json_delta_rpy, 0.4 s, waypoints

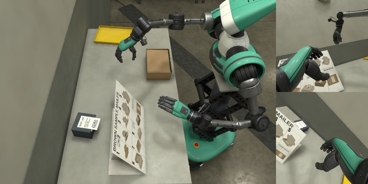R 622 56 316, -6 0 -100, 99 11 -6, 52, tips 15 14 124, 21 80 125, 4 81 125, -12 81 121, -28 83 109. L 425 281 205, 65 -61 -46, -58 -1 -81, 70, tips 15 -4 124, 21 -89 125, 4 -89 125, -12 -90 122, -28 -91 109. Base. Camera 601 1024 1208, -3 -63 -77, -100 4 0

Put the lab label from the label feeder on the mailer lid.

{"right": {"position": {"x": -0.6, "y": -0.1, "z": 0.4}, "thumb": {"thumb_x": 0.1, "thumb_y": -0.2, "thumb_z": 0.0}, "index": {"index_x": 0.0, "index_y": 0.2, "index_z": 0.0}, "middle": {"middle_x": 0.0, "middle_y": 0.3, "middle_z": -0.1}, "ring": {"ring_x": 0.0, "ring_y": 0.2, "ring_z": 0.0}, "little": {"little_x": 0.0, "little_y": -0.3, "little_z": 0.0}}, "left": {"position": {"x": -0.6, "y": -0.3, "z": 0.4}, "grip": 0.72, "thumb": {"thumb_x": 0.1, "thumb_y": -0.1, "thumb_z": 0.0}, "index": {"index_x": 0.0, "index_y": -0.5, "index_z": 0.0}, "middle": {"middle_x": 0.0, "middle_y": -0.2, "middle_z": 0.0}, "ring": {"ring_x": 0.0, "ring_y": -0.2, "ring_z": 0.0}, "little": {"little_x": 0.0, "little_y": -0.2, "little_z": 0.3}}, "base": {"forward": 59.9, "left": 78.3, "turn_left": 1.3}}
